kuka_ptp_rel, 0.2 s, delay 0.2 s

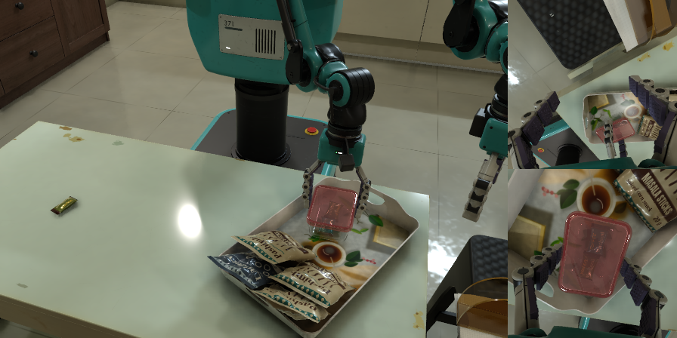R joints -50 82 148 -6 85 49, 469 300 51, 14 0 -99, 2 -100 0, 91. L joints 37 62 144 0 90 35, 513 546 175, 0 0 -100, 95 -30 0, 110. Torso joints 8. Camera 1203 367 680, -76 -25 -60, -31 95 0

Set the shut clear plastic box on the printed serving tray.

R: PTP_REL {A1 0.10, A2 0.14, A3 -0.02, A4 0.05, A5 0.01, A6 -0.08}
R: GRIP(109.3)
